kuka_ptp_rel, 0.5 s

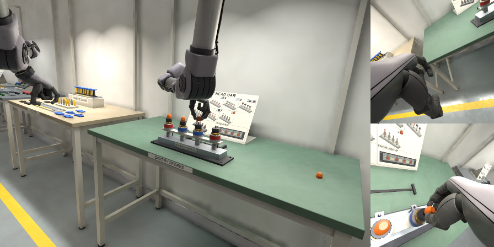R joints 10 2 83 -35 -101 99, 425 -393 1037, 0 0 -100, -25 -97 0, 14, tips 15 33 123, 22 62 125, 5 62 125, -12 43 55, -28 40 51. L joints 32 6 67 32 -73 -47, 627 249 1066, 0 0 -100, -74 68 0, 26, tips 16 -18 109, 23 -75 110, 5 -43 74, -11 -40 66, -27 -38 59. Torso joints 717. Base. Camera -463 45 1235, 90 -38 -23, -38 -93 5

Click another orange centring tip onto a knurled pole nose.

R: PTP_REL {A1 -0.10, A2 -0.03, A3 -1.86, A4 0.41, A5 1.58, A6 1.11}
R: GRIP(0.1)
R: SET_thumb({thumb_x 2.4, thumb_y 17.2, thumb_z -10.0})
R: SET_index({index_x 0.0, index_y -10.5, index_z -4.4})
R: SET_middle({middle_x 0.0, middle_y -9.4, middle_z -4.5})
L: GRIP(26.3)
